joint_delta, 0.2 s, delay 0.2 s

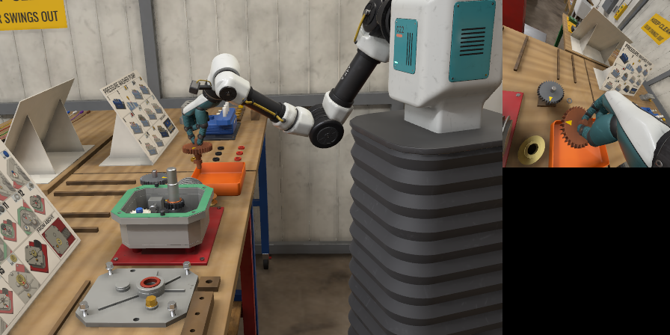R joints 16 23 108 -6 -101 48, 459 -418 1041, 0 0 -100, 61 -79 0, 0, tips 18 37 124, 16 59 125, 7 45 63, -10 43 56, -22 41 51. Torso joints 462. Base. Camera 680 1001 1442, -24 -91 -32, -96 27 -4

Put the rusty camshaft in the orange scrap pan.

R438559521536505587500t502531485i506470484m500500500r500500500l501499500 B500500500
